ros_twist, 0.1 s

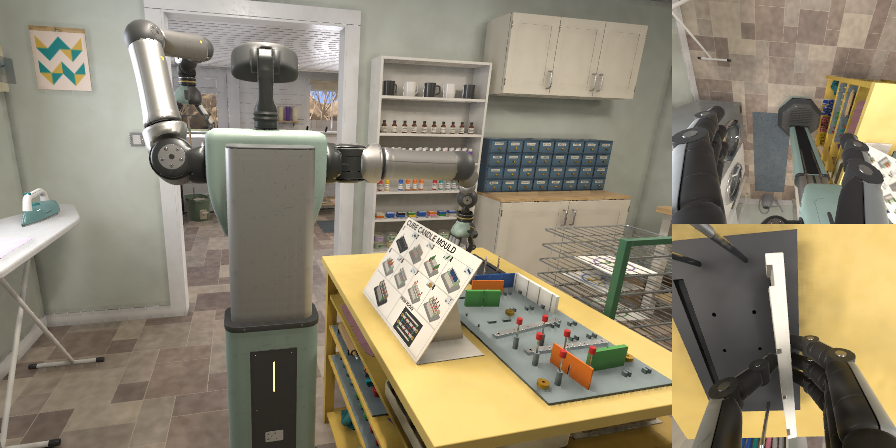R 284 -775 906, 0 -2 -100, -1 100 -2, 8, tips 0 -14 145, 23 11 147, 0 11 147, -23 11 146. L 511 228 1365, 0 0 -100, 0 -100 0, 126, tips 0 76 145, 23 -74 147, 0 -74 147, -23 -74 147. Base. Camera -1048 56 1432, 94 -23 -26, -23 -97 3

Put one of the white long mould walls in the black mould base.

right_twist: {linear: {x: 0.005, y: 0.007, z: -0.002}, angular: {x: 0.00, y: 0.00, z: 0.00}}
right_gripper: {position: 0.000}
right_thumb: {thumb_x: 0.000, thumb_y: 0.000, thumb_z: 0.000}
right_index: {index_x: 0.000, index_y: 0.000, index_z: 0.000}
right_middle: {middle_x: 0.000, middle_y: 0.000, middle_z: 0.000}
right_ring: {ring_x: 0.000, ring_y: 0.000, ring_z: 0.000}
left_twist: {linear: {x: 0.000, y: 0.000, z: 0.000}, angular: {x: 0.00, y: 0.00, z: 0.00}}
left_gripper: {position: 0.126}
left_thumb: {thumb_x: 0.000, thumb_y: 0.000, thumb_z: 0.000}
left_index: {index_x: 0.000, index_y: 0.000, index_z: 0.000}
left_middle: {middle_x: 0.000, middle_y: 0.000, middle_z: 0.000}
left_ring: {ring_x: 0.000, ring_y: 0.000, ring_z: 0.000}
cmd_vel: {linear: {x: 0.000, y: 0.000}, angular: {z: 0.00}}
